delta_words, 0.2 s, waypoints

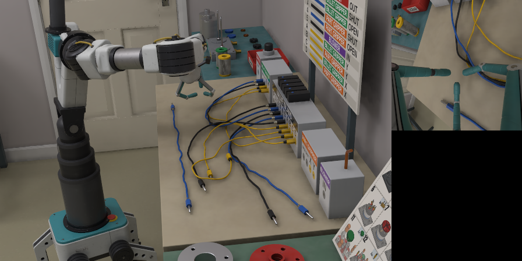R -26 826 1959, 26 80 54, -13 59 -80, 30, tips 0 -21 167, 18 11 167, -18 11 168. Base. Camera 877, -3 45 89, 100 6 0

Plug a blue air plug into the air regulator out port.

R left 59 down 12 near 21 tipnear 1 ccw 9 tipleft 4 close 1t500500500i500500500m501499500 B500500500
